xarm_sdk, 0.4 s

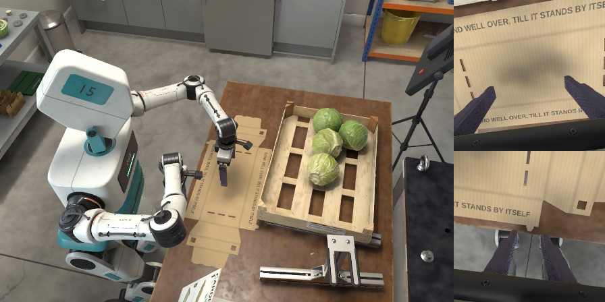R 293 0 827, 0 -1 -100, -14 -99 1, 45. L 456 170 833, -1 4 -100, -14 -99 -4, 128. Base. Camera 587 -807 2170, -8 62 -78, 100 9 -4
right.set_servo_cartesian([292.8, 0.1, 827.4, 179.7, 0.0, -8.3])
right.set_gripper_position(299)
left.set_servo_cartesian([456.5, 169.6, 833.3, -178.0, 0.7, -8.2])
left.set_gripper_position(850)
base.move(0.0, 0.0, 0.0)

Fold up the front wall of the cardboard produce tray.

right.set_servo_cartesian([285.9, 0.5, 818.8, 179.7, 0.1, -8.2])
left.set_servo_cartesian([463.8, 153.9, 819.2, -178.7, 0.2, -8.2])
base.move(-0.2, 0.0, 0.0)
